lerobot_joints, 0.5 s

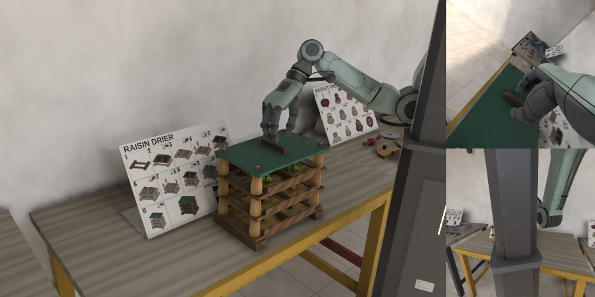R joints -97 11 108 31 -95 -45, -96 469 310, -3 0 -100, -89 47 2, 43, tips 19 25 149, 31 88 150, 9 87 150, -13 48 77. Torso joints 840. Base. Camera -1239 168 782, 84 36 -41, 40 -92 1
{"j1.pos": -96.9, "j2.pos": 11.1, "j3.pos": 108.2, "j4.pos": 31.3, "j5.pos": -94.9, "j6.pos": -45.4, "grip.pos": 38, "thumb_x.pos": 19.2, "thumb_y.pos": 25.1, "thumb_z.pos": 148.7, "index_x.pos": 30.7, "index_y.pos": 87.7, "index_z.pos": 150.0, "middle_x.pos": 8.7, "middle_y.pos": 87.5, "middle_z.pos": 149.6, "ring_x.pos": -13.4, "ring_y.pos": 48.2, "ring_z.pos": 77.3, "t1.pos": 840.3, "forward.pos": 0.0, "left.pos": 0.0, "turn_left.pos": 0.0}

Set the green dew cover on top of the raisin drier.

{"j1.pos": -93.1, "j2.pos": 1.8, "j3.pos": 128.3, "j4.pos": 34.0, "j5.pos": -105.9, "j6.pos": -42.2, "grip.pos": 41, "thumb_x.pos": 19.3, "thumb_y.pos": 22.2, "thumb_z.pos": 148.7, "index_x.pos": 30.7, "index_y.pos": 89.8, "index_z.pos": 149.9, "middle_x.pos": 8.7, "middle_y.pos": 89.3, "middle_z.pos": 149.5, "ring_x.pos": -13.4, "ring_y.pos": 48.4, "ring_z.pos": 78.8, "t1.pos": 840.3, "forward.pos": 0.0, "left.pos": 0.0, "turn_left.pos": 0.0}
